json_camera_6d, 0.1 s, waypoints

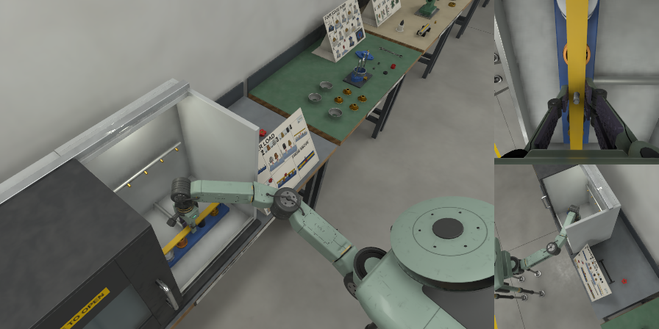R -224 246 1334, 0 64 76, -77 -49 41, 23. Base. Camera 1283, 0 -64 -76
{"arm": {"position": [-0.224, 0.246, 1.334], "rotation": [-0.642, 0.585, -0.496, -0.767, -0.492, 0.412], "gripper": 0.023}, "base": [0.000, 0.000, 0.000]}

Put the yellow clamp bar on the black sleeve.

{"arm": {"position": [-0.224, 0.245, 1.334], "rotation": [-0.648, 0.587, -0.485, -0.762, -0.493, 0.420], "gripper": 0.039}, "base": [0.000, 0.000, 0.000]}
